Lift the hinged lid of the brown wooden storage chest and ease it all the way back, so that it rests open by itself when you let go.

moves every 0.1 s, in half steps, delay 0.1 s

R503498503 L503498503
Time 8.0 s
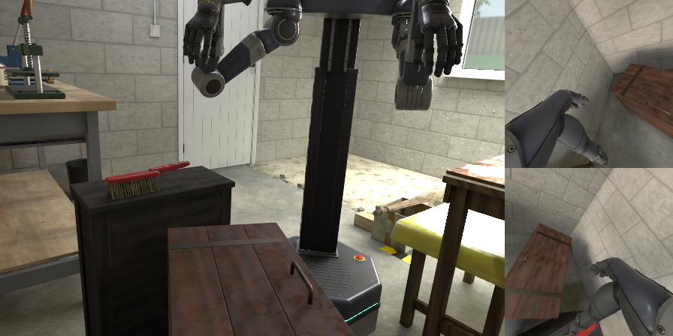C516 R471505503500600500486500401096t515488623i521606624m504606625r487607622l472604602e465520565 L591503450500600500514500599096t515512623i521394624m504394625r487393622l472396602e612519506

R501502502 L501504502
R503514500e500516497 L501514502e500516500
R504528502e499530498 L504528502e499530498
R504540502e500542500 L504540502e500542500
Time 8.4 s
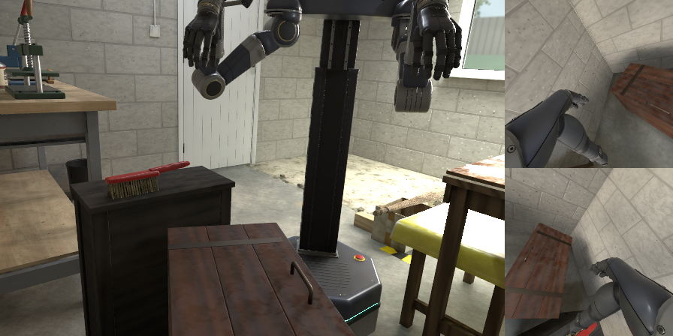C516 R471508503500600500486500401096t515488623i521606624m504606625r487607622l472604602e465522565 L591505450500600500514500599096t515512623i521394624m504394625r487393622l472396602e612521507

R501548502e505550503 L501550502e504548505
R501548502e505548503 L501550502e502548506
R503540503e503542500 L504542502e501542502
R503536503e499538498 L503536503e500538500
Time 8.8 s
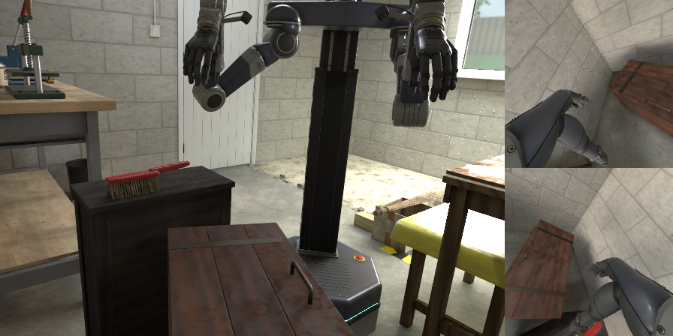C516 R471518503500600500486500401096t515488623i521606624m504606625r487607622l472604602e466532566 L591516450500600500514500599096t515512623i521394624m504394625r487393622l472396602e613531507

R501536502e499538498 L501536502e499538498
R501538502e499540498 L501538502e499540498
R501540502e500542497 L501540502e500542500
R503538500e499540498 L503538503e500540500
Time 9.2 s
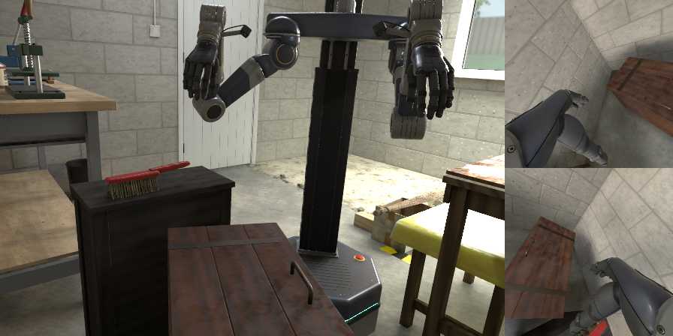C516 R471527503500600500486500401096t515488623i521606624m504606625r487607622l472604602e466541566 L591525450500600500514500599096t515512623i521394624m504394625r487393622l472396602e613540507

R504534502e497536497 L504536502e500538497
R503526503e495530494 L503528500e499532493
R501514502e495518494 L501514502e498518494
hold
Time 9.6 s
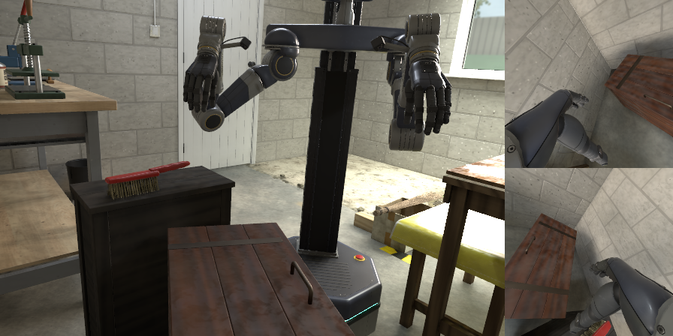C516 R471534503500600500486500401096t515488623i521606624m504606625r487607622l472604602e465549565 L591532450500600500514500599096t515512623i521394624m504394625r487393622l472396602e613548507

hold
hold
hold
L500504500t500499500i500501500m500501500r500501500
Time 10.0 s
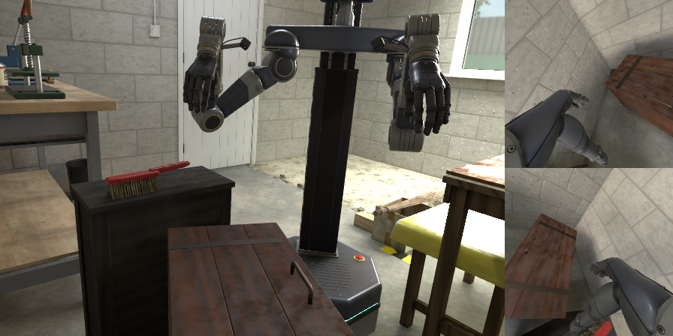C516 R471534503500600500486500401096t515488623i521606624m504606625r487607622l472604602e465550565 L591532450500600500514500599096t515512623i521394624m504394625r487393622l472396602e612549506

L484516503497506503500t500491501i500509501m500509500r500509500l500507504
L467532506494514502500t500488501i500513501m500512500r500512500l500509505
L454550507491522502500t500485501i500514501m500512500r500512500l501509504
L443564505488528502500t500487500i500512500m500512500r500512500l501510504
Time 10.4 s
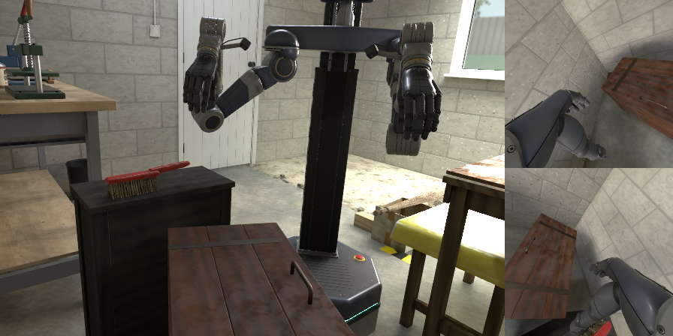C516 R471535503500600500486500401096t515488623i521606624m504606625r487607622l472604602e465550565 L586537450499600497521503598082t515502624i521406625m504404625r487404622l472403606e612552509

L437572508488530504500t500488500i500511500m500512500r500512500l500508502
L435574509487530506500t500487500i500510500m500512500r500512500l500513501
L438574506485530504500t500488500i500511500m500512500r500512500l500512500
L443570505485532504500t500495500i500506500m500508500r500507500l500506500
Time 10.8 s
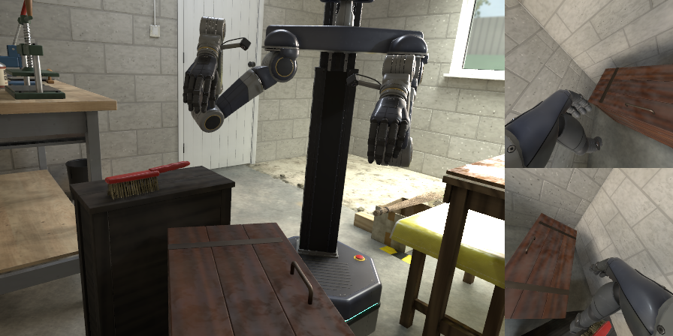C516 R471535503500600500486500401096t515488623i521606624m504606625r487607622l472604602e465550565 L571554451495599488543513590051t515486625i521420626m504419625r488419622l473418609e613563520

L445568506487532506500t500493499i500505499m500502499r500506500l500505500
L450568505487530506500t500499500i500504500m500503500
L453568502487530506500t500497500i500503500m500504500r500503500l500504500
L453568499487532506500t501490498i500506499
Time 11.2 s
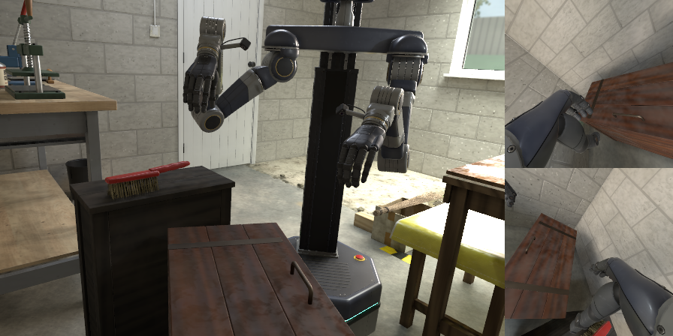C516 R471535503500600500486500401096t515488623i521606624m504606625r487607622l472604602e465550565 L558569451488597480562523575038t515479624i521428625m504425625r488426622l472424609e616571530

L458566498487532503500t500499500i500501500l500501500
L460564499487530503500i500499500
L463562499487530506500
L469560500487532506500
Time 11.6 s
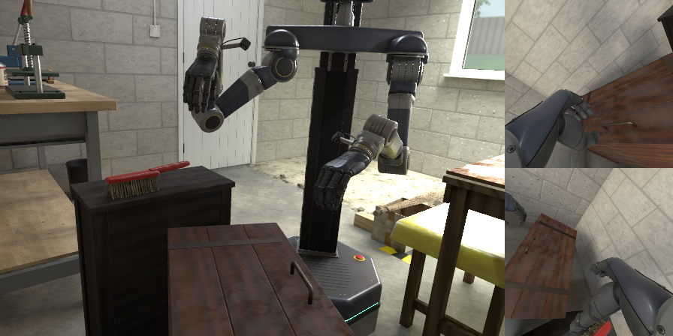C516 R471535503500600500486500401096t515488623i521606624m504606625r487607622l472604602e465550565 L548584451481595475577531555034t515477624i521429625m504428625r488427622l472426609e618574535

L473558499487532506500
L476556499487530506500
L477558498485530504500
L479560496487528503500
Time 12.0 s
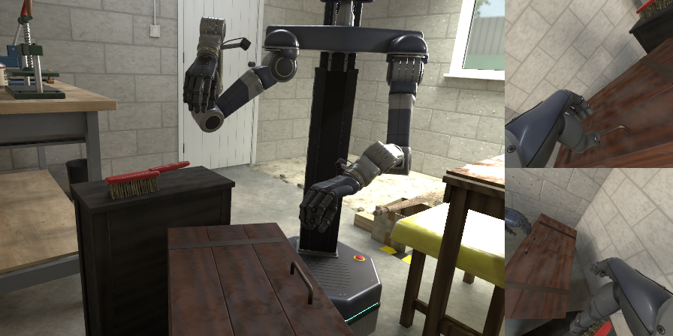C516 R471535503500600500486500401096t515488623i521606624m504606625r487607622l472604602e465550565 L541597450471591471587538532035t515478624i521429625m504428625r488427622l472426609e620574535

L483560495493518503500
L487558493
L491546495
L495528497
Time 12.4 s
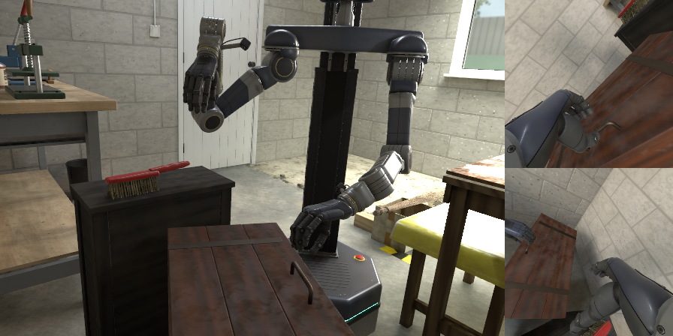C516 R471535503500600500486500401096t515488623i521606624m504606625r487607622l472604602e465550565 L537610448466589471589540521035t515478624i521429625m504428625r488427622l472426609e619573532

L500514500
hold
hold
L501498502
hold
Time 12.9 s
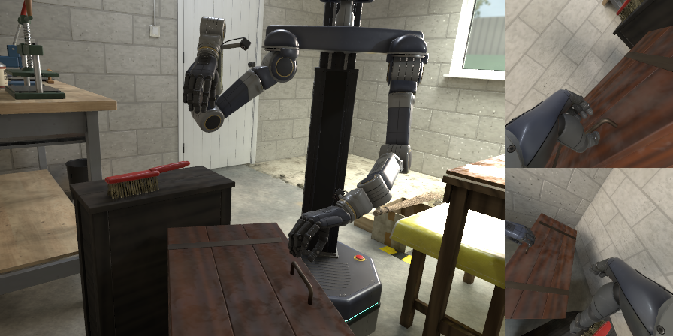C516 R471535503500600500486500401096t515488623i521606624m504606625r487607622l472604602e465550565 L537613448466589471589541521035t515478624i521429625m504428625r488427622l472426609e618572531

hold
hold
L503496503
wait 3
R522500498t500508501i500492501m500492500r500492500l500494503e497496503 L491516495499500498500
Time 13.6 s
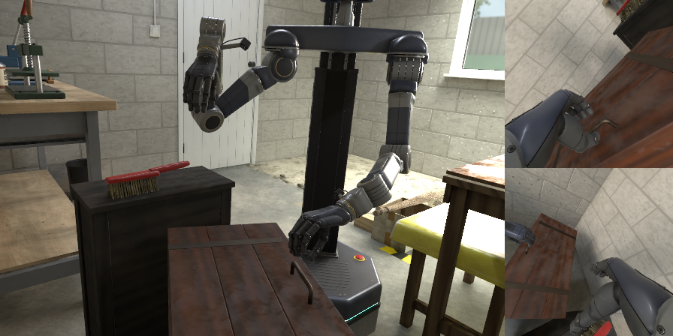C516 R471535503500600500486500401096t515488623i521606624m504606625r487607622l472604602e465550565 L537613448466589471589541521035t515478624i521429625m504428625r488427622l472426609e618572532

R544502490498502501500t500511501i500488501m500488500r500488500l500491505e492492506 L481532487t500497500i500503500m500503500r500503500l500503500
R560506485496504501500t500513501i500487500m500488500r500488500e489488506 L480536485t500494499i500502500m500501500
R570508482494504499500t500512500i500489500m500488500r500488500l501494503e488486504 L486534489t500498500i500502500m500502500r500503500l500503500
R576512482492506499500t500512500i500488500m500488500r500488500l501491503e490484503 L491524492t500491500i500509500m500510500r500510500l500510500
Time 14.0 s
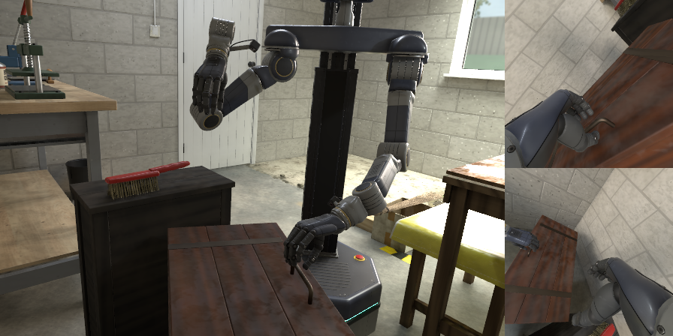C516 R479536501500600499485499401080t515499624i521593625m504595625r488595622l472596606e464548566 L533619446467590470589540520030t515475624i521430625m504430625r488430622l472428609e614570528

R579516483490508500500t500511500i500494500m500489500r500489500l501489502e488482502 L495512497t500491500i500511500m500512500r500512500l500512500
R578522485487510500500t500505500i500495500m500495500r500495500l500494501e489482499 L499506498t500490500i500511500m500511500r500508500l500506500
R575524485486512499500t500499500i500499500m500500499r500497500l499498499e491482489 L500502500t501493498i500504499m500501499r500505500l501504500
R573528485484514500500t500504500i500496500m500499500l499499499e504496473 Lt500500501i500502500m500503500r500503500l500504500
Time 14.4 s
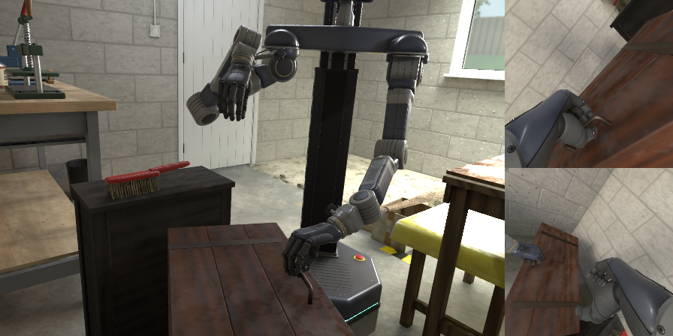C516 R496540497499600492479492403055t515512625i521583625m504582625r488582622l473584610e461544566 L532623444467590470589540520010t515466624i521441625m504441625r488441622l472439609e611567525

R573530485483516501500t500502500i500498500m500498500l500498500e520512461 Lt500499500i500504500m500504500r500506500l500505500
R568532489480518501500t500506500i500497500e527522460 Lt499499501i500503500r500506500l500505500
R562534491479518499500t500499500i500501500e531526465 Lt500496500i500505500m500505500l500505500
R552536494479518499500t500499500i500501500 Lt500496500i500504500m500504500
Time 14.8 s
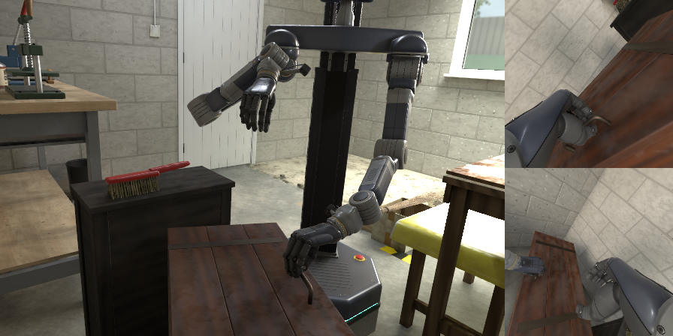C516 R511547493497598479467479408051t515514625i521580625m504581625r488581622l472583609e464545559 L532623444467589470589540520003t515463624i521445625m504445625r487446622l472444609e611567525

R544536498480518501500i500501500 Lt500496500i500504500
R538536500478518502500 L501492502500500497500t501492497i500504498m500501499r500503499l501503500
R533538499478518502500 L498484501t502480491i499509495m500504497r501504498
R525538503480518501500e524520491 L494468499502500493500t504470485i499514493m500506496r501506497
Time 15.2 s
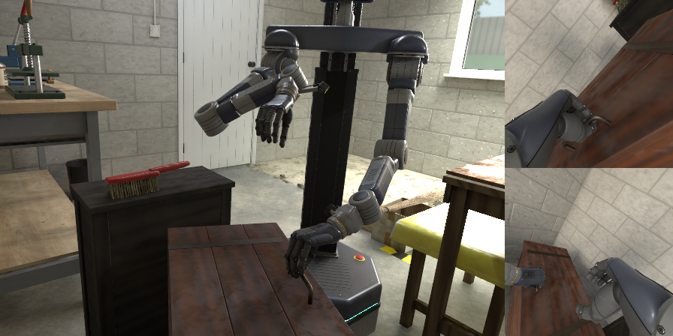C516 R521555491493593464455465418052t515514625i521580625m504580625r488581622l473583609e471552554 L532623444468590470590539520000t515461625i521449625m504449625r487447623l472448609e611567525

R519536505480520501500e522520495 L490448498501500489500t504468483i499514493m501506497
R516534507478520502500e529532507 L481418495500500487500i497512494m501505497
R515536509478518502500e533540522 L474398493500500487500
R509538508480518501500e531542532 L467392491501500489500i501512494
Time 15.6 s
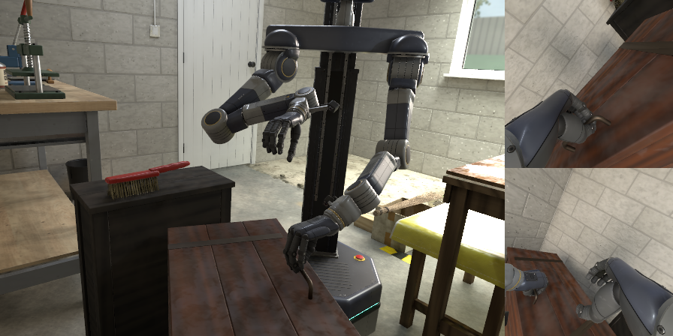C516 R526563491486586452444453432052t515513625i521580625m504580625r488581622l473583609e477557553 L531618445476593473593530521000t514461624i519453623m505452623r487448622l473450609e612566524

R501540507479518499500e527538537 L461394490500498490500t505467483
R498542510477518500500e526534541 L454396491500498490500
R498540510480518501500e527530540 L448396490500500490500
R498534510483516501500e524524530 L444400488500500487500
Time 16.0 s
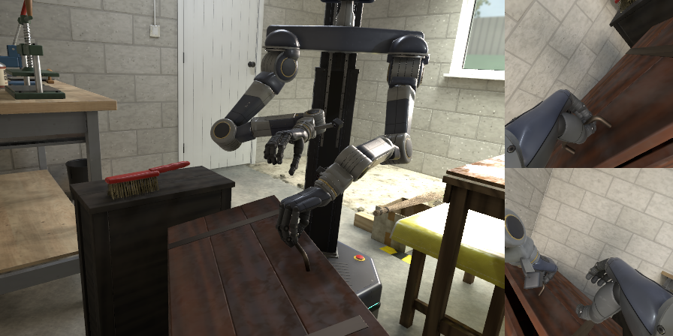C516 R526572492478577440436442449052t515513625i521580625m504580625r488581622l473583609e483566561 L526601443485596476595520522000t514461624i520453623m505453623r487448622l473450609e609560517

R495528509486512501500e518518522 L446412490500500487500
R493520508490508500500e512514521 L454430491500500487500
R493516503494506499500e507508518 L462446492500500490500
R479520499497504500500e489494512 L473462496499500496500
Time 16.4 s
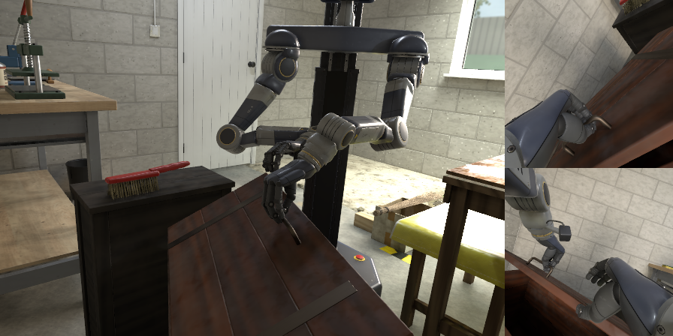C516 R525578493471570435432437462052t515513625i521580625m504580625r488581622l473583609e487570567 L518587441496597478597509522000t514461624i520453623m505453623r487448622l473450609e600547510

R462526495t500504500i500496500m500496500r500496500l500497500e469482510
R455530492t500505500i500495500m500495500r500495500l500496500 Lt505467483i500512494m500504498l500501500
R459528494t500509500i500492500m500492500r500492500l500492500
R471518496t500511500i500488500m500488500r500488500l500489500
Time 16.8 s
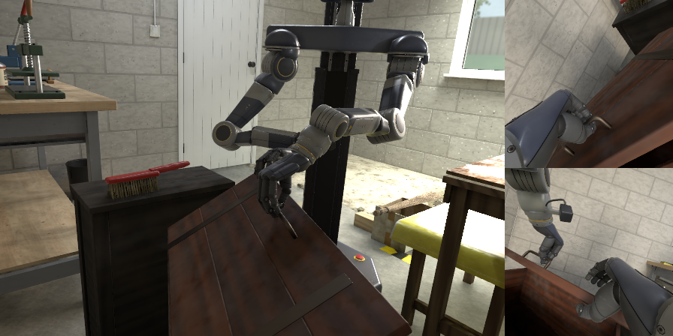C516 R518584492470569434432437464046t515516625i521577625m504577625r488578622l472580609e482567569 L516584441498598479597506522000t514460624i520453623m505453623r487448622l473450609e597543509

R483510498t500499500i500488500m500488500r500488500l500489500
R490502500t499500500i500491500l500491500 L489482499
Rt500508498i500499499m500502499r500498500l500498500
R498498501t501523494i500496497m500502498r500501500
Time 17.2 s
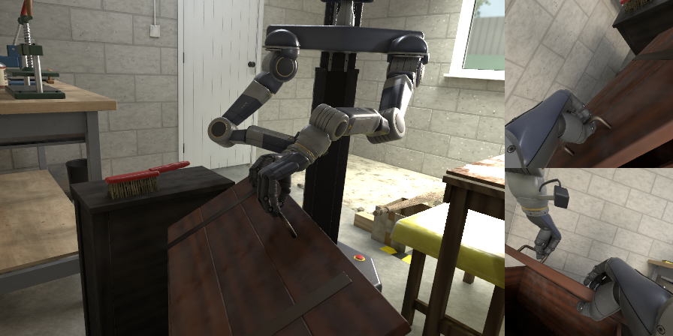C516 R514587491470569434431437464031t516518625i521564626m504564625r488564622l472567609e479565571 L516584441498598479597506522000t514460624i519453623m505453623r487448622l473451609e597543509

Rt502534489i499490495m500498497l500501500
Rt502530489i499489496m500495498
Rt502528490i500487496m500493499r500498500l500497500
Ri500485495m500494499r500496500l500496500 Lt504475488i500510495m500503498r501504498
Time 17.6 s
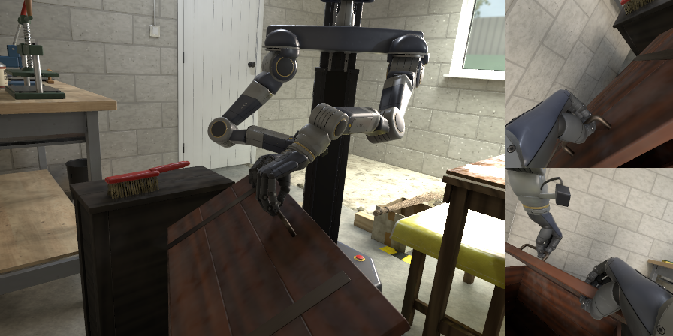C516 R514587491471569434431437464017t516531622i520562623m504564623r488565622l472567609e479565571 L515583441498598478597507521000t514460624i519452623m505453623r487448622l473451609e596543509

Rt502528489m500494499r500496500l500496500 L492492499t501491497i500503498m500501499r500501499
L493494498t500501500i500499500m500499500r500499500l500499500
R496494498r500495498 L493490501t500501500i501498500m500497500r500497500l499498500
Rt503529488r500494498 L495482504t500501499i500496500m500496500r500496500l500496500
